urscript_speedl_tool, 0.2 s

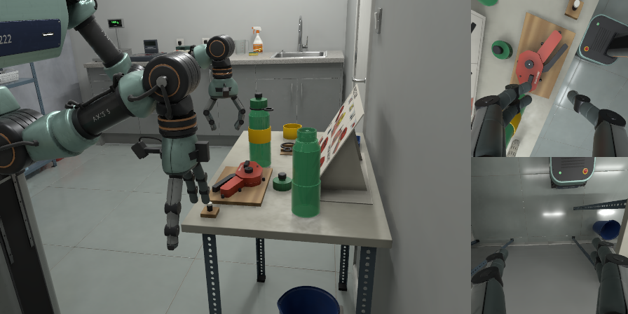R -98 323 580, 0 100 0, 20 0 98, 126, tips 0 -75 146, 12 74 147, -12 74 147. L -48 335 1168, 0 100 0, -100 0 -8, 55, tips 0 37 146, 12 -36 147, -12 -36 147. Base. Camera 536, -2 36 93, 100 5 0

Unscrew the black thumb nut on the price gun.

speedl(in_tool([0.000, 0.000, 0.000, 0.00, 0.00, 0.00]), a=5) # right
rq_move(0) # right
set_thumb([0.000, 0.000, 0.000]) # right
set_index([0.000, 0.000, 0.000]) # right
set_middle([0.000, 0.000, 0.000]) # right
speedl(in_tool([0.051, -0.036, -0.003, -0.01, 0.00, 0.55]), a=5) # left
rq_move(142) # left
set_thumb([0.000, 0.000, 0.000]) # left
set_index([0.000, 0.000, 0.000]) # left
set_middle([0.000, 0.000, 0.000]) # left
set_base([0.000, 0.000, 0.00])
